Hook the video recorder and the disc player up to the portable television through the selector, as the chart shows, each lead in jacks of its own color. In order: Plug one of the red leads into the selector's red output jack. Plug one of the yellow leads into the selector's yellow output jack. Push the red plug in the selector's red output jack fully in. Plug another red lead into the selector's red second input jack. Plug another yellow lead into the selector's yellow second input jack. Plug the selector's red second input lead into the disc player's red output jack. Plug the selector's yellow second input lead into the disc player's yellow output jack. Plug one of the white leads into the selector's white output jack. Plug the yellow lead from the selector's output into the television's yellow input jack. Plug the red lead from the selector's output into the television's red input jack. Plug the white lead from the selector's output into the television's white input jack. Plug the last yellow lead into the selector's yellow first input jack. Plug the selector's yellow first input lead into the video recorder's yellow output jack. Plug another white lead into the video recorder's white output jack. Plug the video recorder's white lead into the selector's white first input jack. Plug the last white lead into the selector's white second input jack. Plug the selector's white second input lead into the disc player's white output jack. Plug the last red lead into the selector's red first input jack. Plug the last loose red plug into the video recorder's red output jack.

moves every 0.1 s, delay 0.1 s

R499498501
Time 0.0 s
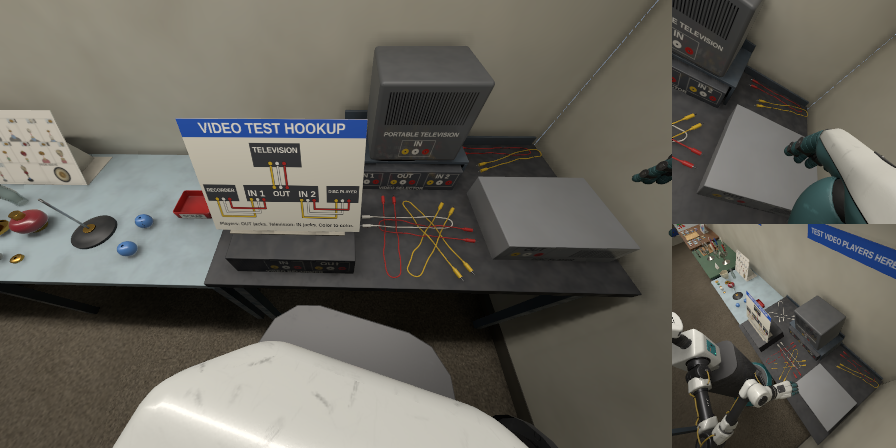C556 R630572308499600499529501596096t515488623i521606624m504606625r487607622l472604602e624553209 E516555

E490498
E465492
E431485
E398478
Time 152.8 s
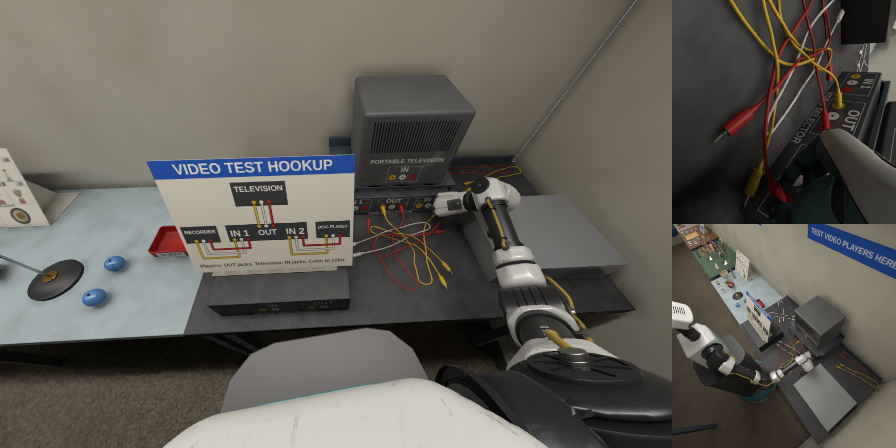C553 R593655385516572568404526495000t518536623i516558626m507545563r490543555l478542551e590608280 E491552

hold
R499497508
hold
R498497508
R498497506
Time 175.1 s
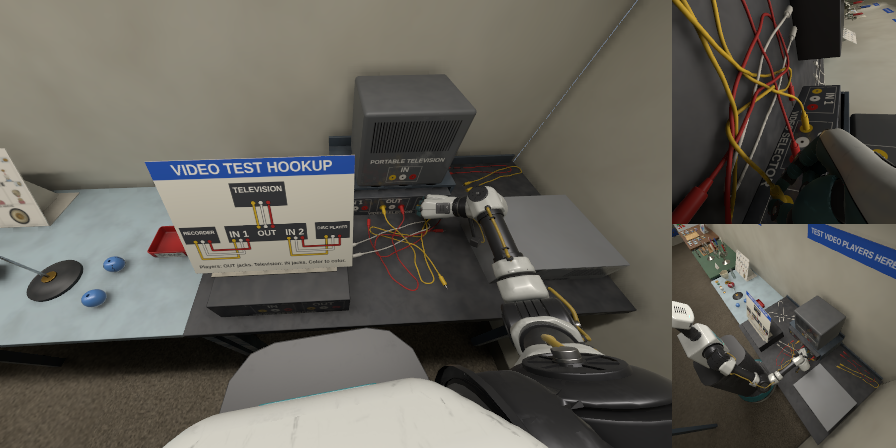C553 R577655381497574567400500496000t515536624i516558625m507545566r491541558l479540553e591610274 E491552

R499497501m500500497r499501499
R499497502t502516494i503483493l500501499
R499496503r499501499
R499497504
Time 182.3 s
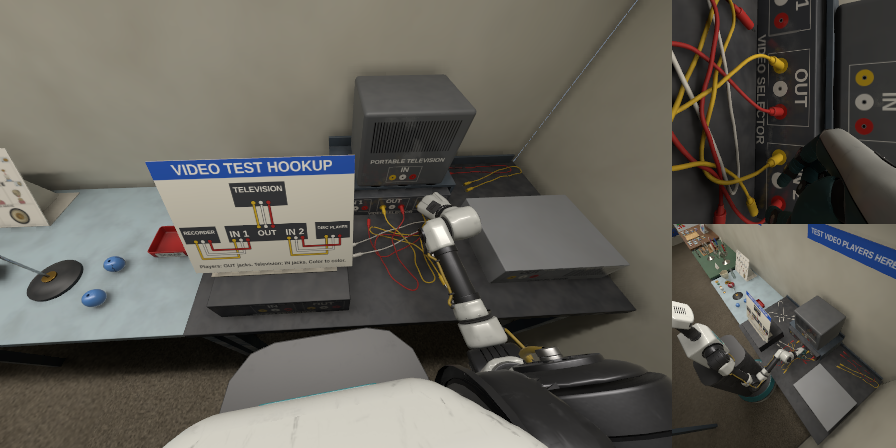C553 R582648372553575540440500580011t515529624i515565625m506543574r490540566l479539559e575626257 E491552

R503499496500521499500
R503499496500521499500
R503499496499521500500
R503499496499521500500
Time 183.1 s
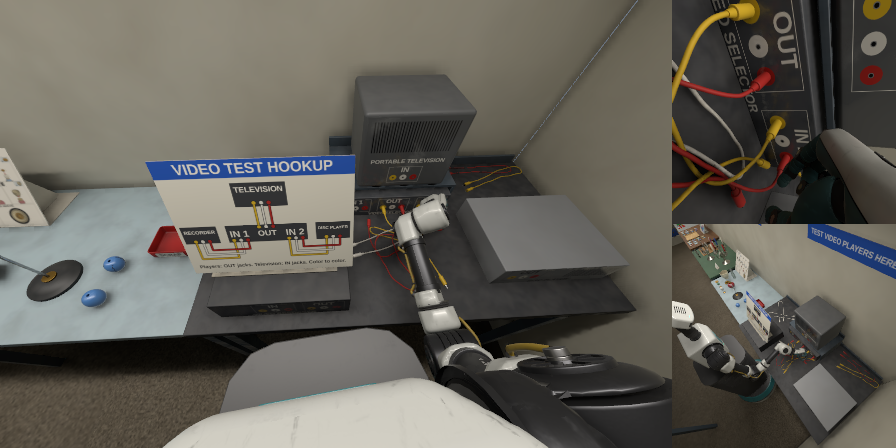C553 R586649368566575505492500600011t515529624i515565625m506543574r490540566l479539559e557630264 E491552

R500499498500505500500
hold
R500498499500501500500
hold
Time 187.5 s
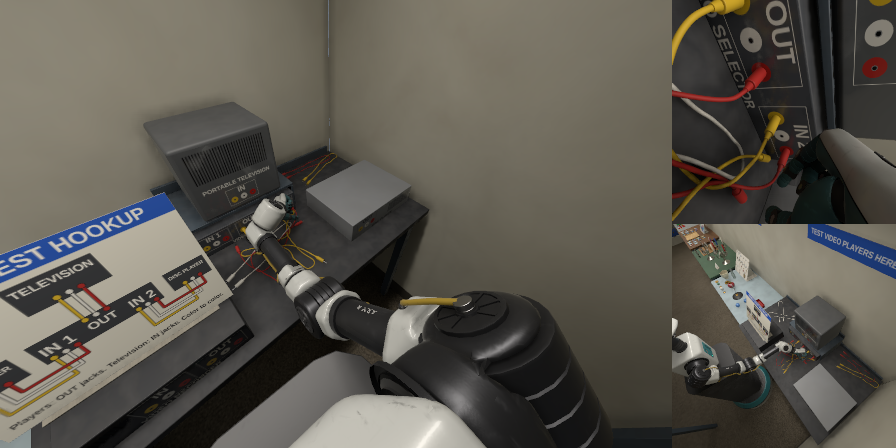C546 R459651403552575542436501577011t515529624i515565625m506543574r490540566l479539559e494615299 E462545

hold
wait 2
R503499500500499500500
R507500502
R512502505500498500500
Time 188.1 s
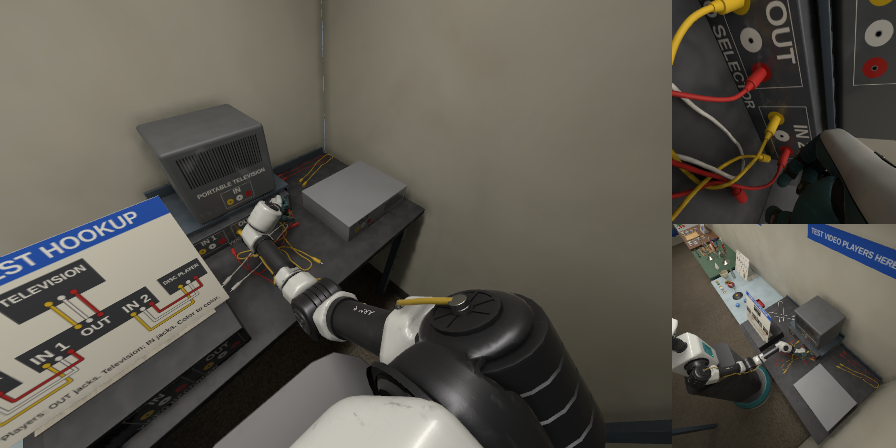C546 R457651403551575543435501576011t515529624i515565625m506543574r490540566l479539559e493615299 E462545

R514503507500497500500
R515507507500497500500
R513510506501497501500
R508514503
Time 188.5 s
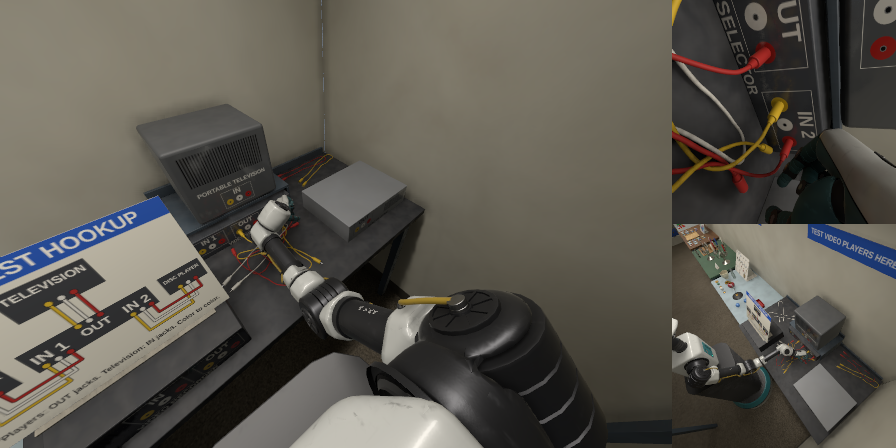C546 R462653406550575544433501574011t515529624i515565625m506543574r490540566l479539559e497617300 E462545

R502517500500499500500
R496515497
R493511496
R493508495
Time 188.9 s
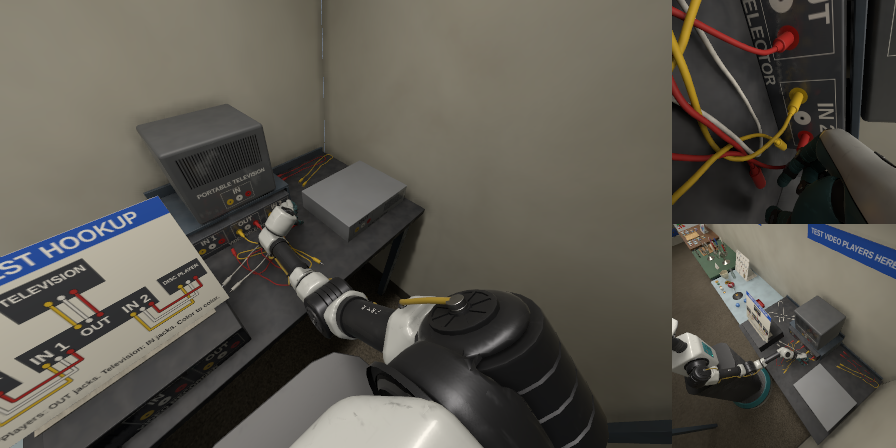C546 R464660407549575545431501573011t515529624i515565625m506543574r490540566l479539559e499617300 E462545

R495506496
R497503497
hold
R499499499i500499500
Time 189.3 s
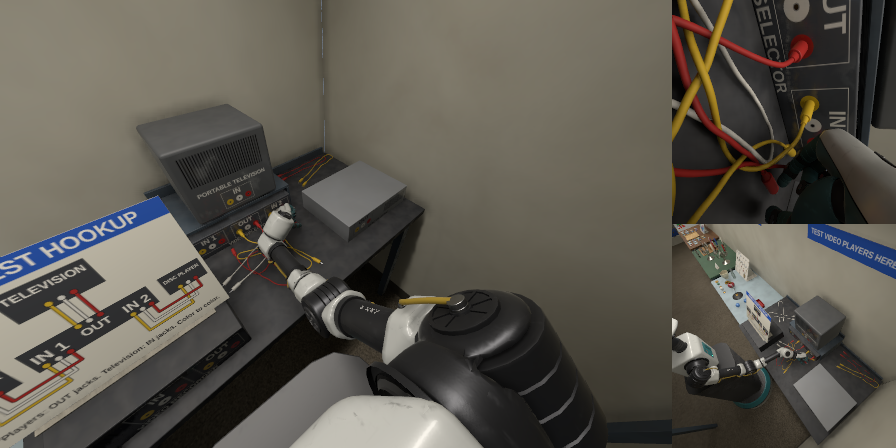C546 R462663406549575545431500573011t515529624i515565625m506543574r490540566l479539559e498617300 E462545

hold
hold
hold
hold
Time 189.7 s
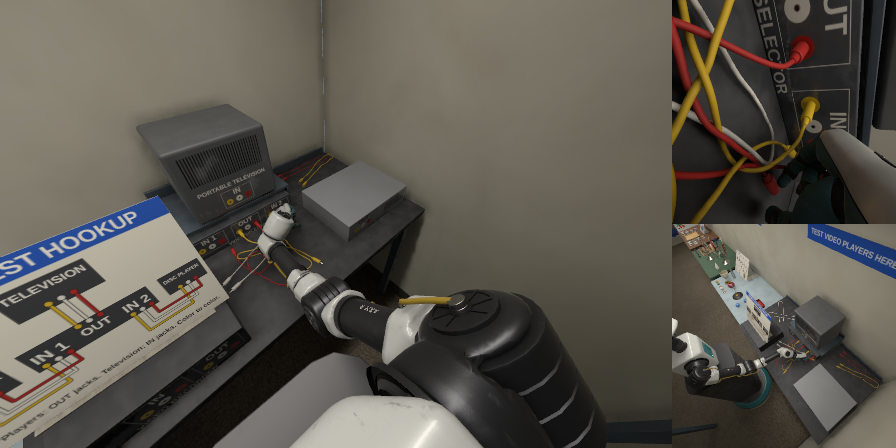C546 R461663406549575545431501573010t515529624i515565625m506543574r490540566l479539559e497617301 E462545

R497502498500495500500
R494506497500490500500
R495505497500491500500
R497502498
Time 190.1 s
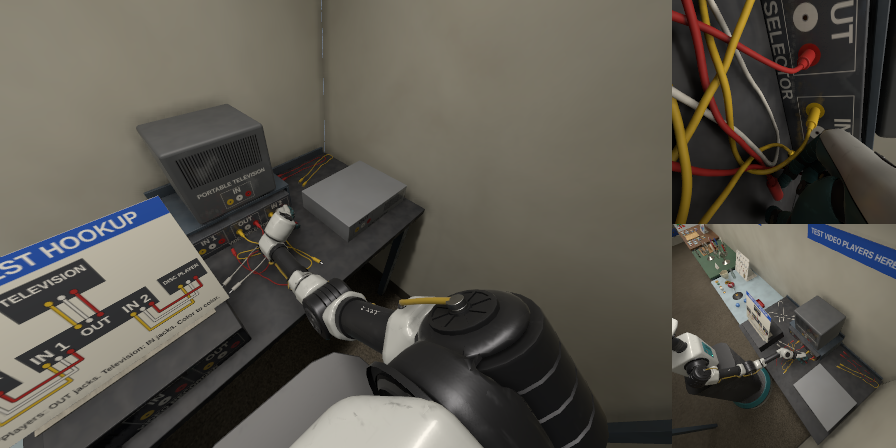C546 R460665406545575549426500567010t515529624i515565625m506543574r490540566l479539559e498617300 E462545

hold
hold
Rt501500500
hold
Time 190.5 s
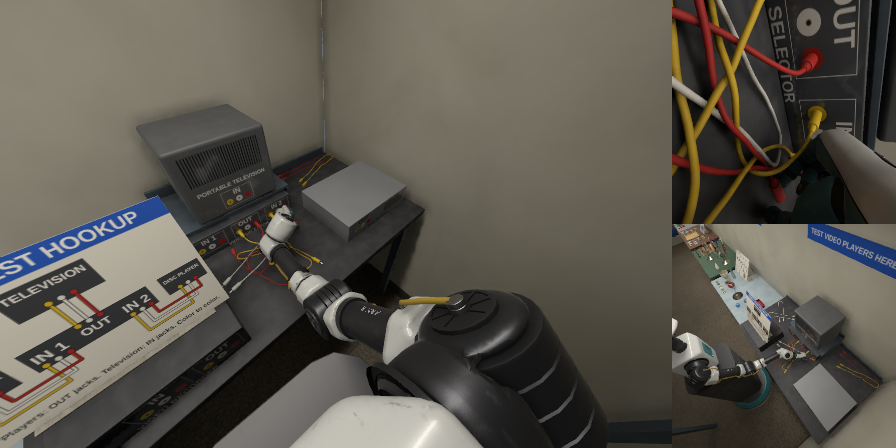C546 R459665406544575550425500566010t514529624i515564625m506543574r490540566l479539559e498618300 E462545

hold
hold
R499499498t501505500i501495500
R499498499
Ri501495500
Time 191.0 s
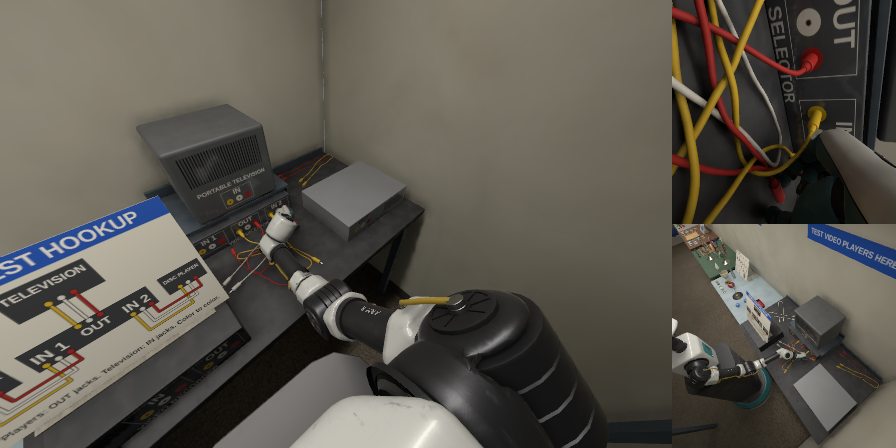C546 R459665406544575550425500566009t515529624i515564626m506543574r490540566l479539559e498618300 E462545

Rt500504500i501494500
Rt500504500
Rt500504500i501493500
Rt500503499i501494498
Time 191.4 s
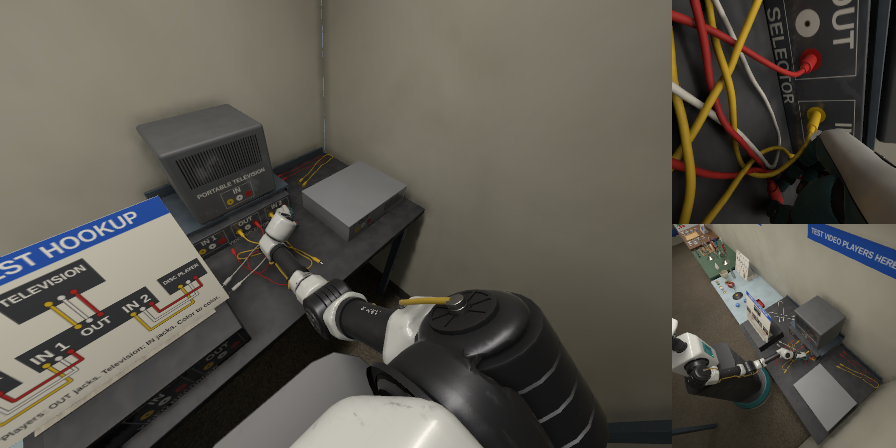C546 R459665406544575550425500566002t515534625i516559626m506543574r490540566l479539559e499618300 E462545

R501499498t501510497i502488496m501500498r500501498l500501499
Rt502515495i503483494m501500497r500500497l500500497
Rt502516495m500500497r500500497l501500497
Rm500500497r500500497l501500497
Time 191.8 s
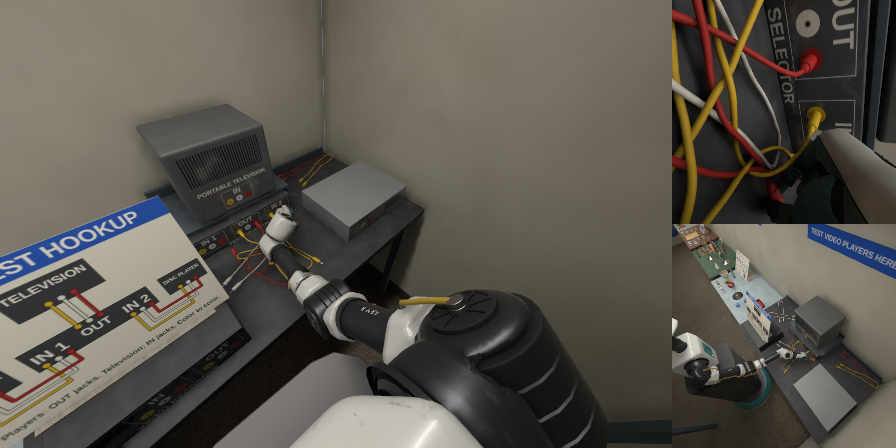C546 R459665406544575550425500566000t515535624i516557626m507543573r490540564l479539558e499618300 E462545

Rm500500497r500500497
Rm500500497r500500497l500500498
R503497499500503500500
R508493500499506500500m500500497r500501497l500500498
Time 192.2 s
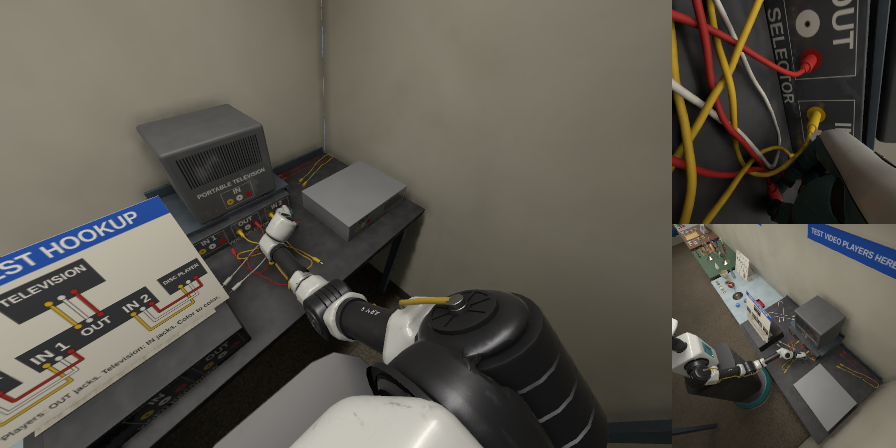C546 R459665406544575550425500566000t515536624i516557626m506543569r490540560l479539555e499618300 E462545

R513487501499510500500
R517482501500514500500t501514496i502485495m500500497r500501498l500501498
R522483496500517500500m500500497r500501498
R528486488500517501500m500501498l500501499
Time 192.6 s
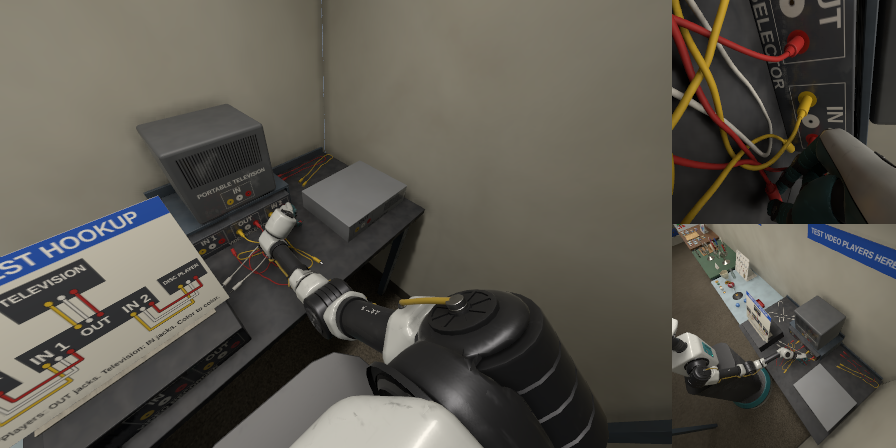C546 R464661406549576543433501575000t515535625i516556626m506543566r490541558l479539552e499618300 E462545

R532490480500515500500m500501498r500501499l500501499
R533492475500513500500
R532493473500512500500t502515495i503484494m500501499r499501499l500501500
R531495472500511500500l500501500
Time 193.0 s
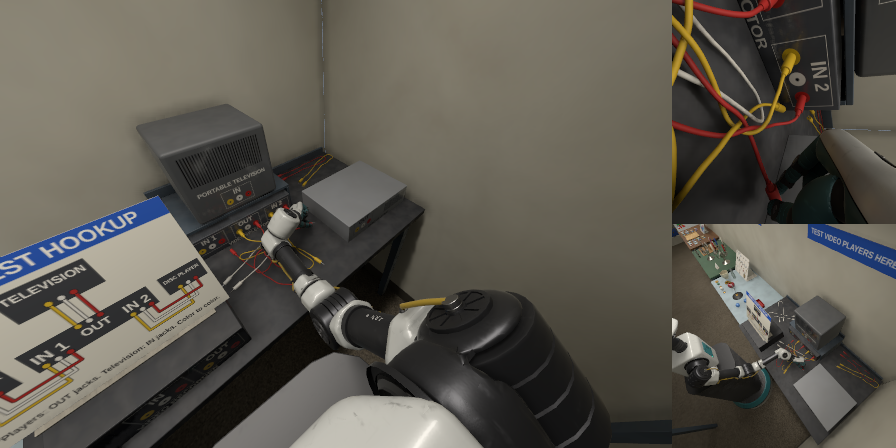C546 R476657399556576532450500587000t515536625i516556627m506544563r490542556l479541551e503622295 E462545

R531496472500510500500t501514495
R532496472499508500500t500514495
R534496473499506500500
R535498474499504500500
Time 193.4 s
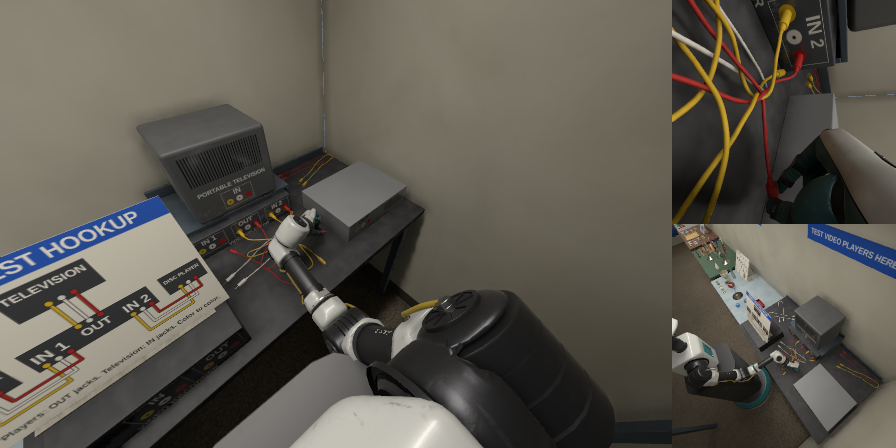C546 R489656388559577524462500593000t517537624i516557627m506545562r490543556l478542551e511629287 E462545

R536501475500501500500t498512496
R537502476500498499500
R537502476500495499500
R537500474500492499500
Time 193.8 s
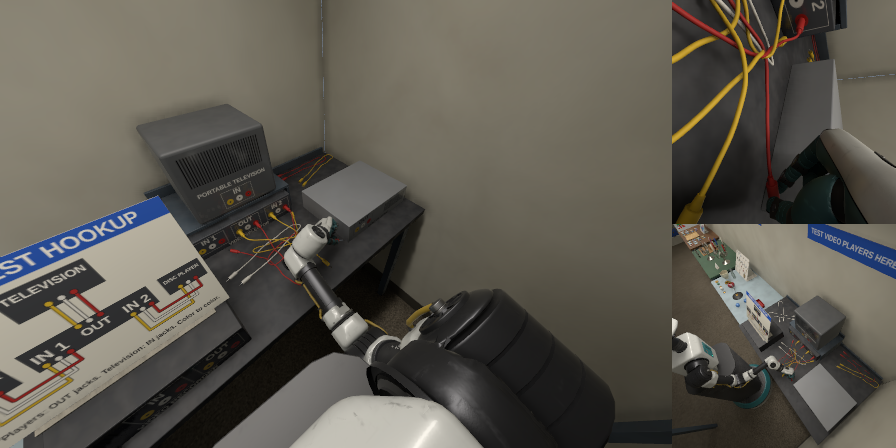C546 R503657379559578523464500593000t517537624i516557627m506545562r490543556l478542551e523634278 E462545

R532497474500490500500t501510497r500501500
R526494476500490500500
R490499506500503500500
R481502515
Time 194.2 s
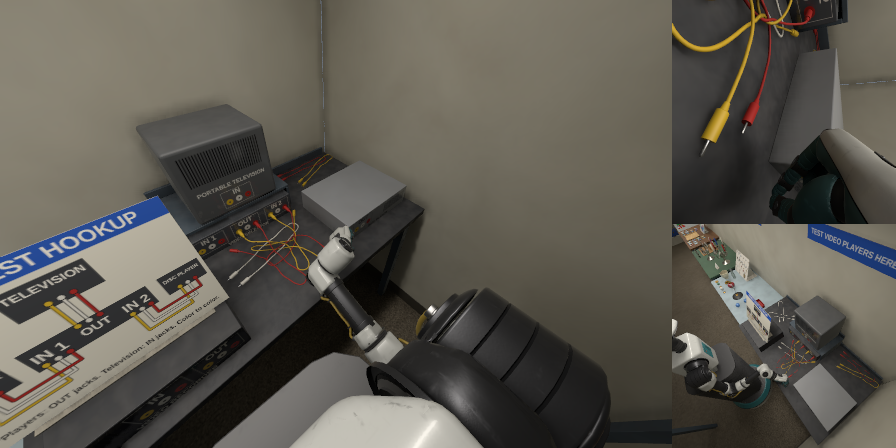C546 R515656369556577530453500588000t515541623i517551625m506545562r490543556l478542551e541635268 E462545

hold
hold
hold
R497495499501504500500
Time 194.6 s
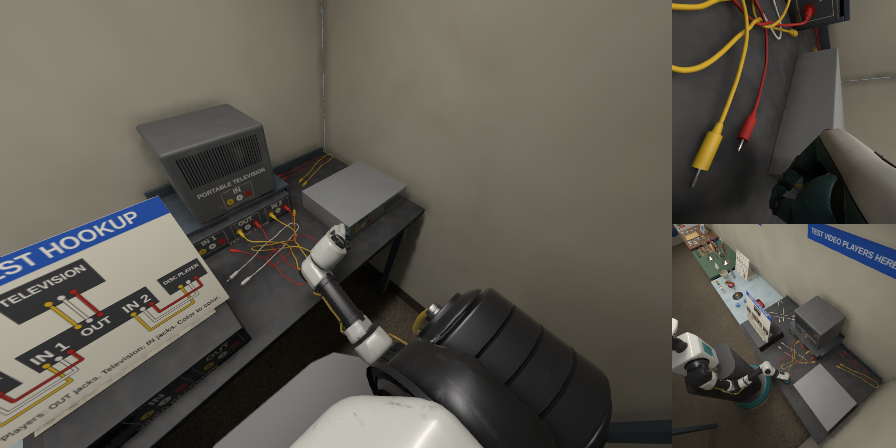C546 R511657373558577526458501591000t516541624i517551625m506545562r490543556l478542551e534635272 E462545

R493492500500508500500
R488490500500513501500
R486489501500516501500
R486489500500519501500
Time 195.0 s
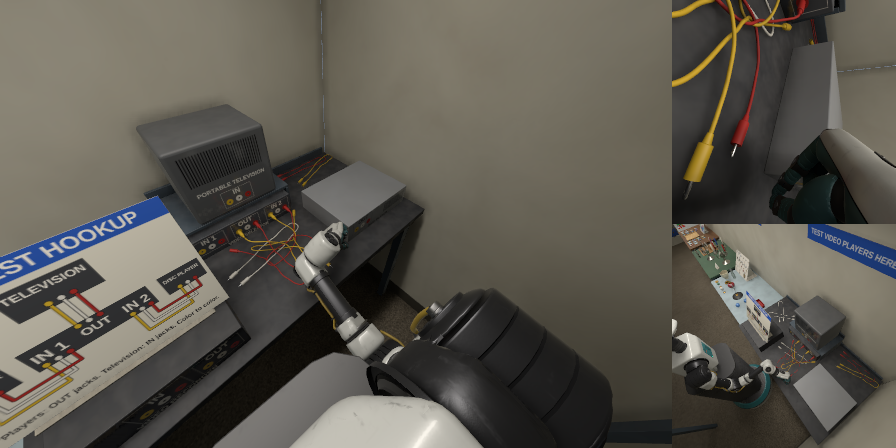C546 R509655373560578521467500595000t516541624i517551625m506545562r490543556l478542551e527635274 E462545

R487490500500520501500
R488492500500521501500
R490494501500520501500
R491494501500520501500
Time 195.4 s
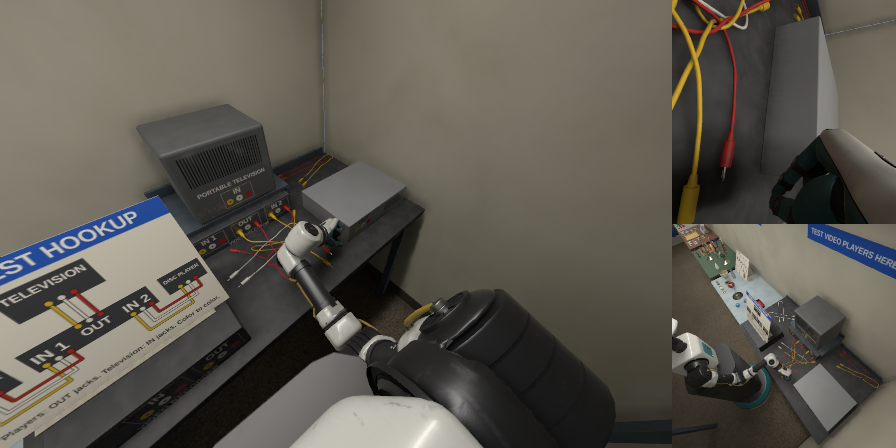C546 R504652373562579504494500600000t516541624i517551625m506545562r490543556l478542551e516632280 E462545

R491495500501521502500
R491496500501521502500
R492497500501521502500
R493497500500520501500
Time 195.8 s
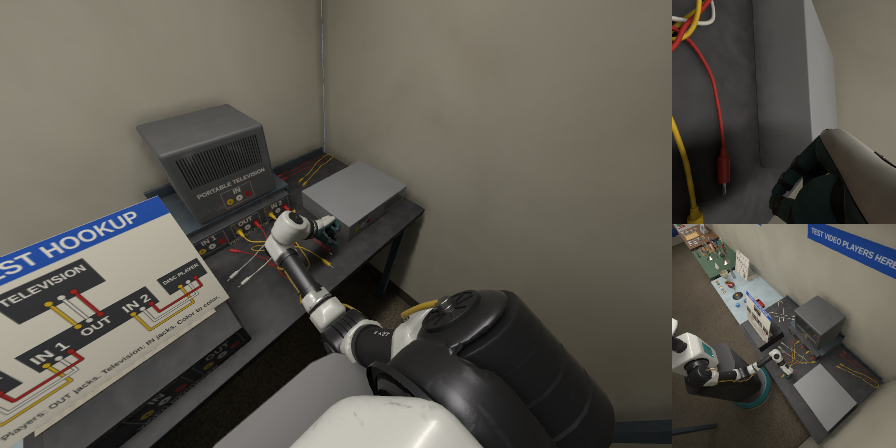C546 R501651373559580487522499597000t516541624i517551625m506545562r490543556l478542551e507627288 E462545

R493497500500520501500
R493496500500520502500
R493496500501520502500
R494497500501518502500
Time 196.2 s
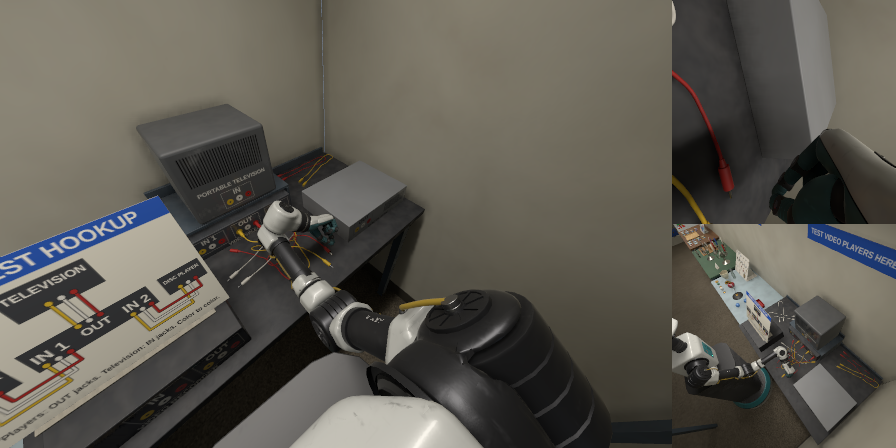C546 R498650372551581472548500587000t516541624i517551625m506545562r490543556l478542551e502621296 E462545

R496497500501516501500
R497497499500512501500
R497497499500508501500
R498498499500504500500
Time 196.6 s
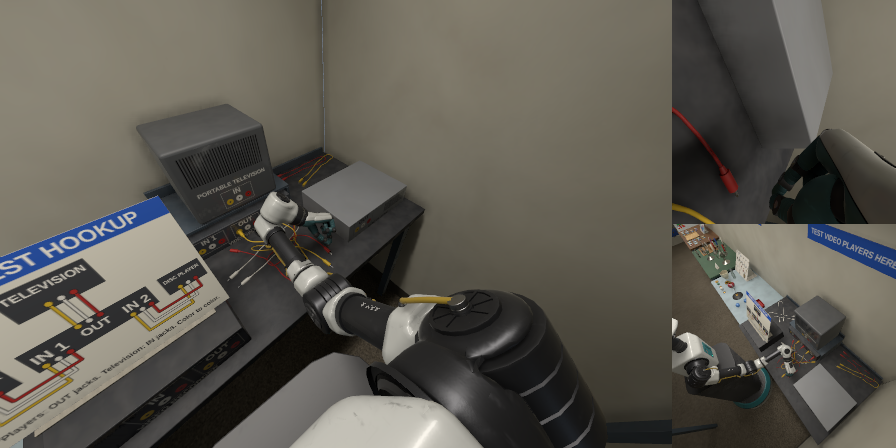C546 R496650372542582462567500574000t516541624i517551625m506545562r490543556l478542551e498616302 E462545

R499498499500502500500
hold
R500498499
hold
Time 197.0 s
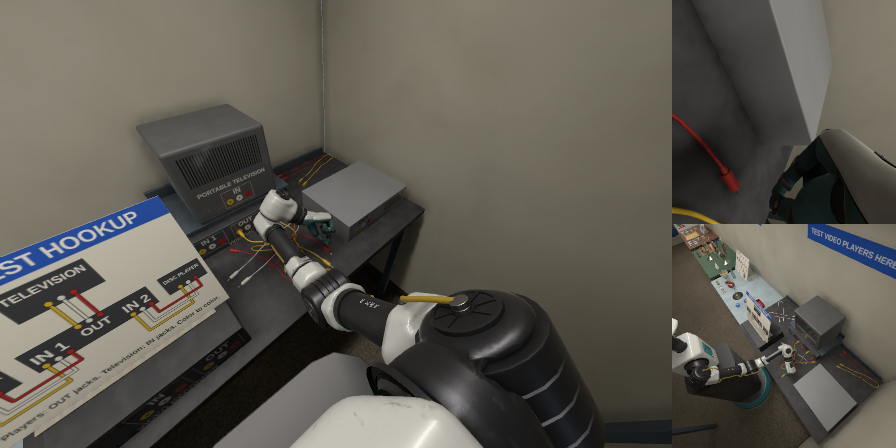C546 R495650372540582460570500572000t516541624i517551625m506545562r490543556l478542551e497614304 E462545

Rt501508497i501492497
Rt500496501i499508502m500499502
Rt500478504i498530504m500500502r500498502l500499501
Rt498458503i497545501m500497507r500499504
Rt500458499i499542496m500499505r500499505l500499504
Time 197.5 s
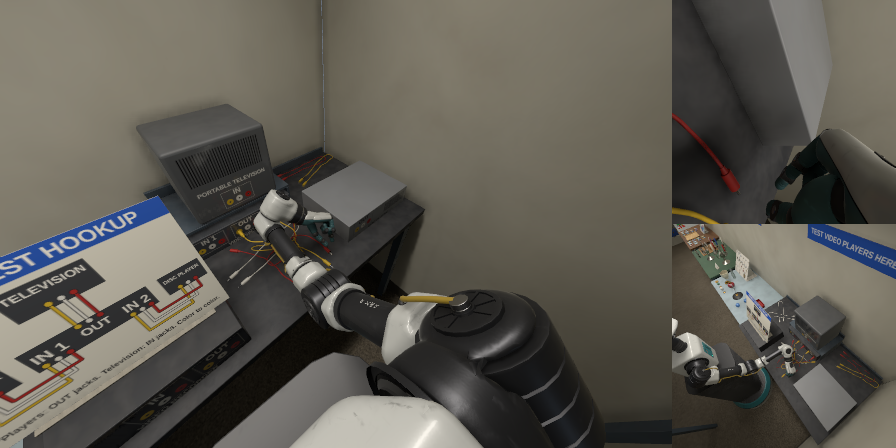C546 R495650372540582460570500572016t515527627i515572629m506545565r490542557l478541552e497614304 E462545

Rt500469495i500525495m500500508r500499504l501498507
Rm500501506r500497504
Rr500498504l501499504
Rr500500502
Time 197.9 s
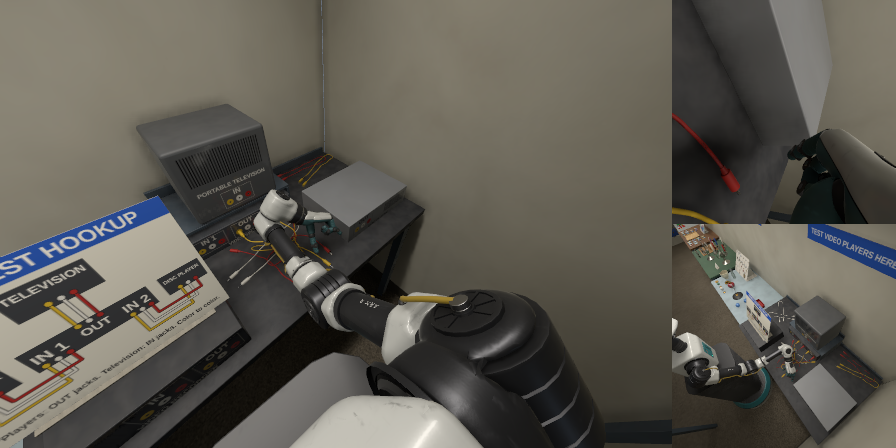C546 R495650372540582460570500572070t515489623i515605624m506544574r490540563l479539558e497614304 E462545

Rt500499500r500501502
hold
R500499499t500511502i500495502
R500502499t500517500i500489502
R499505500t500516497i500489501
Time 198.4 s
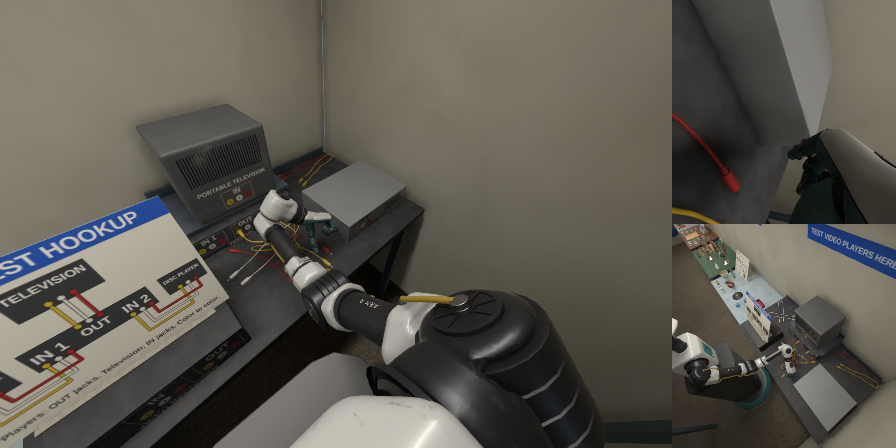C546 R495650372540582460570500572064t515494624i515602625m506544574r490540566l479539560e497614304 E462545

R500509501t500512491i500488496
R500511501t501512484i500490491
R501513501t501510487i501487483
R500514501t501512491i501489486
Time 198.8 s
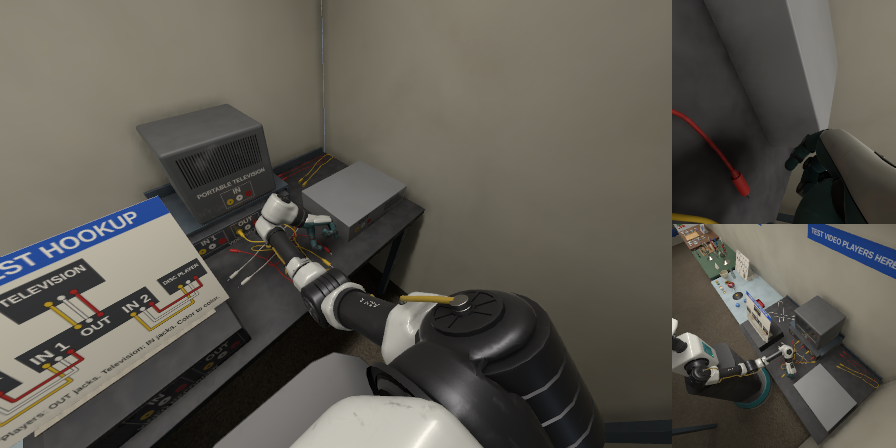C546 R495655373541582460570500572035t516514612i515584619m506544574r490540566l479539560e497614304 E462545

R501513501500499500500t501510497i501490492
R501511501t500505499i501491498
R501508500t501506500i501495500
R500505500i501495500
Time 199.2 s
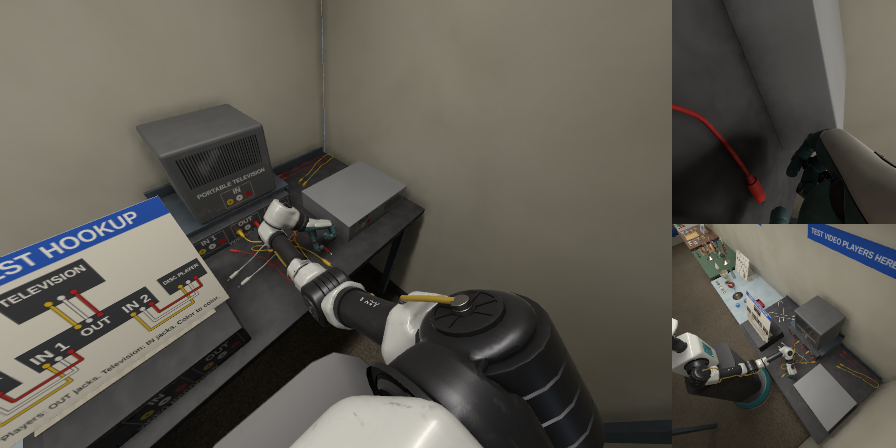C546 R496661374541582460569500572017t517525606i517570607m506544574r490540566l479539560e497614305 E462545

Rt500499500i500499500
Rt499497499i500496499m500500499r500500499l500500499
Rt500501500i500498500m499500500r500500501l500501500
Rt500501500r500500501l500501500
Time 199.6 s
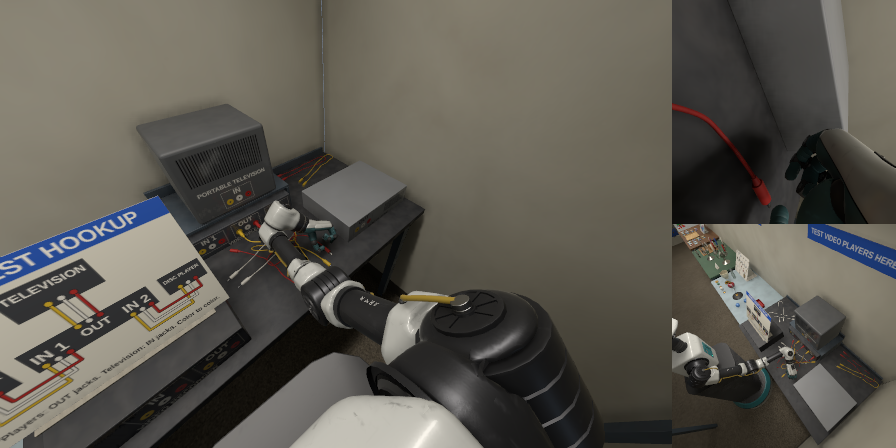C546 R495661374541582461569500572015t517525606i517566607m506544574r490540565l479539559e497613305 E462545

Rt501504499i501497499m500500498r500500499l500500499
Rt501500500i500499500m501500500r500500499l500499500
Rt500503499i500497499m500500499r500500499l500500499
R500500498t500501500i500499500m500500501r500500501l500500501
R500502498500501500500t500500501i500501501m500500501
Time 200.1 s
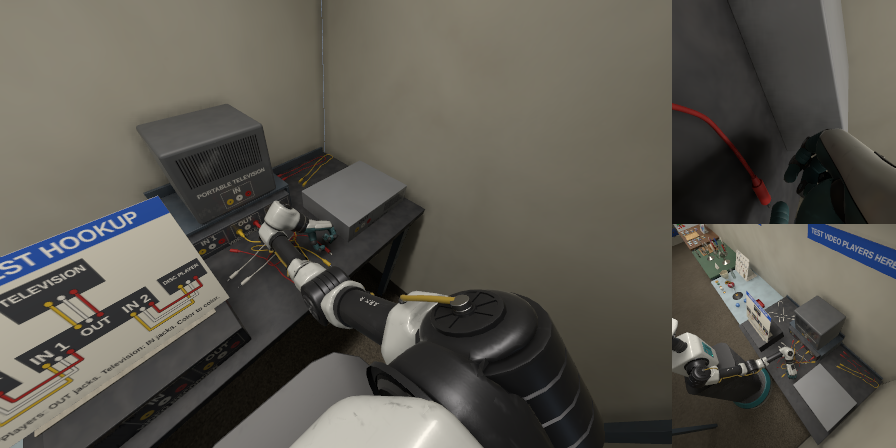C546 R495661374541582461569500572010t517529606i518564607m506544573r490540565l478539559e497613305 E462545

R500505496
R499507495500502501500
R499510494
R499511496
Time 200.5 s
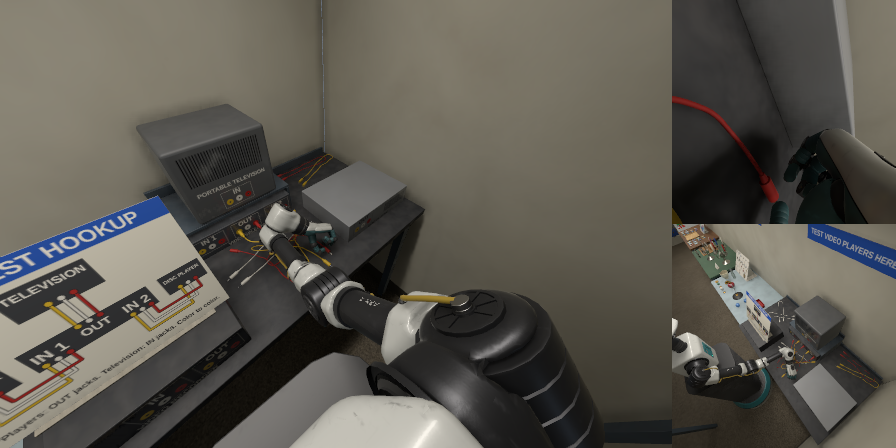C546 R495665373539582459571501571011t518528607i518565608m506544574r490540566l478539560e497614305 E462545

R500509497
R500506498
R500503499
hold
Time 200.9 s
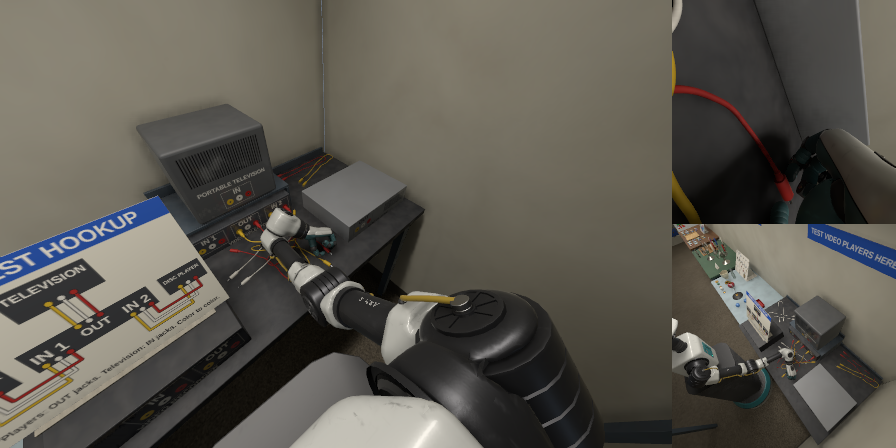C546 R495668372539582459571501571012t517528607i518565608m506544574r490540566l478539560e497613305 E462545

hold
hold
Rt500505500i500495500
R500499499
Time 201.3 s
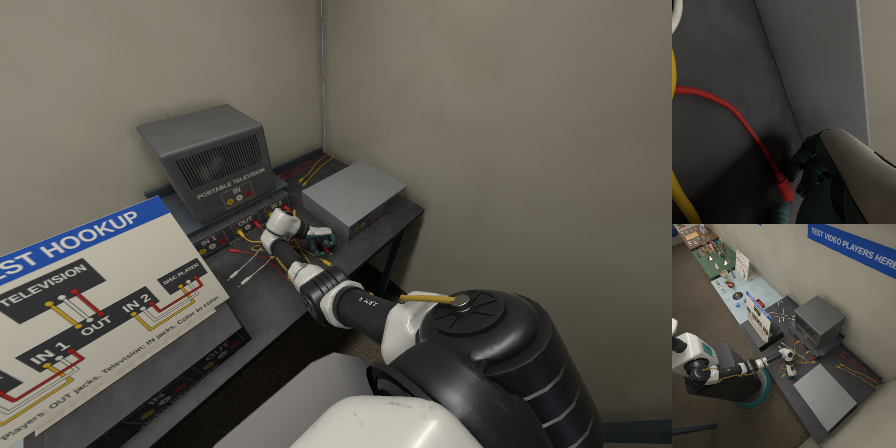C546 R495668373539583460571501571011t517528607i518565608m506544574r490540566l478539560e497613305 E462545

hold
Ri501495500
Rt500502500
Rt500498500i500495500
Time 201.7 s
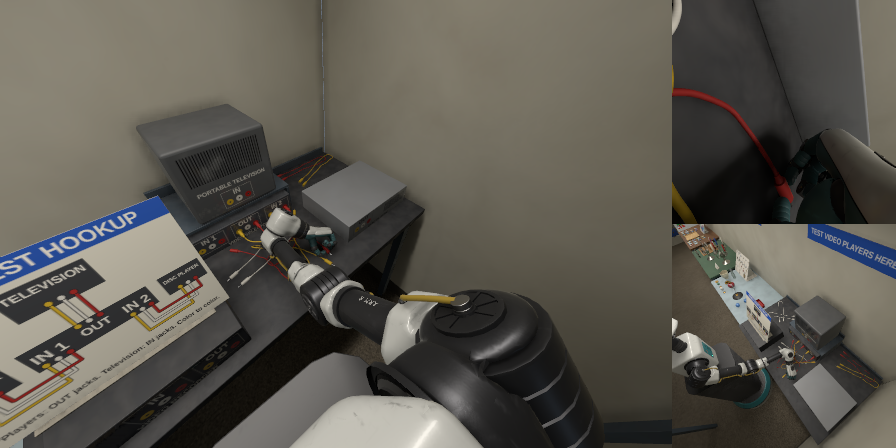C546 R495668373539583460571501571004t517533607i518560608m506544574r490540566l478539560e497613305 E462545

Ri499500500
Rt501503498i501497499m500500499r500500499l501500499
Rt501507497i501494497m500500497r500500497l501500497
Rt501509496i501492496
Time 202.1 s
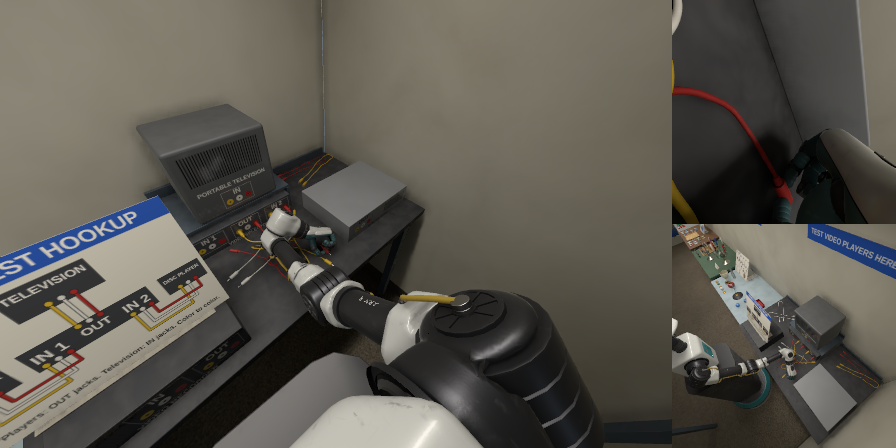C546 R495668373539583460571501571003t517533606i519558607m506544573r490540565l479539559e497613305 E462545

Rt501508496m500500497r500500497l501500497
Rm500500497r500500497
Rt501508496m500500497l500500498
Ri501492496m500500497r500500497l500500498
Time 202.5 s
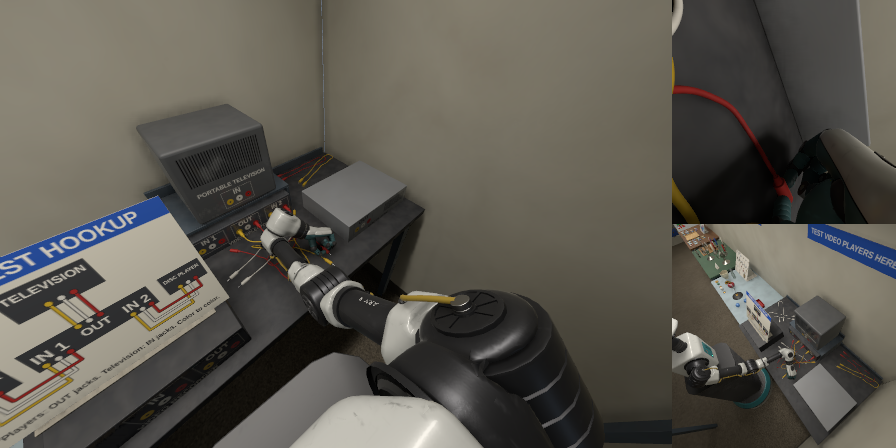C546 R495668373539583460571501571002t517534606i518557607m507544569r490540561l479539556e497613305 E462545

R502496497m500500497l500500498
R504492494500499500500t501509496m500500497r500501497l500501498
R509489491501497499500t501506497i501494497m500500497l500501498
R514489489501495500500t501504498i501496499r500501498
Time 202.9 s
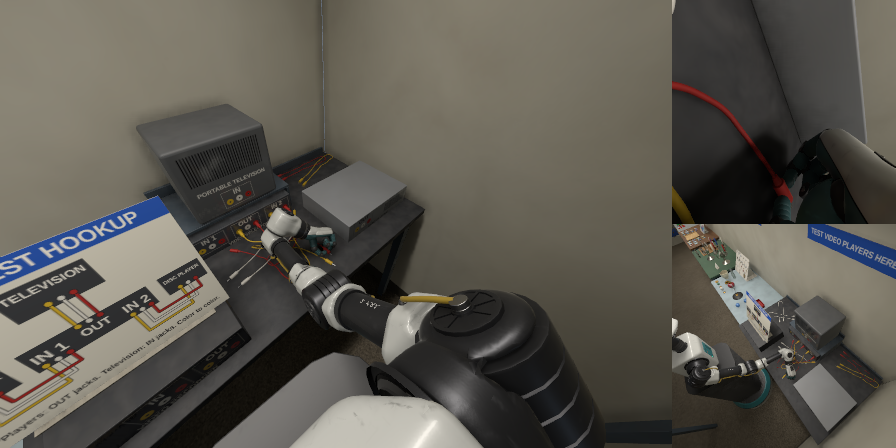C546 R496667371540583460570501571002t517534606i518557607m507544565r490540558l479540553e498615304 E462545

R518492486500494500500m500501498r500501499l500501499
R520494485500494500500t500504498m500501500r500502499
R519496484500494499500t500505498i500495498m500501500
R517496485500495499500t500506497l500501500
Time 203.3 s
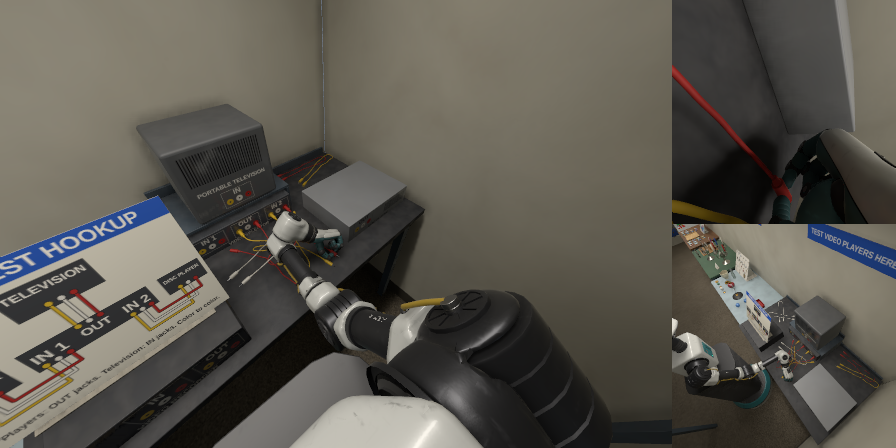C546 R503664367542583464564501577002t518534606i519557608m507545564r490542557l478541552e505623296 E462545

R514497488500496499500t500507497i501494497m500500499
R511498491499497500500i501493496r499501499
Rt501508496i502492495l500500499
R503499497
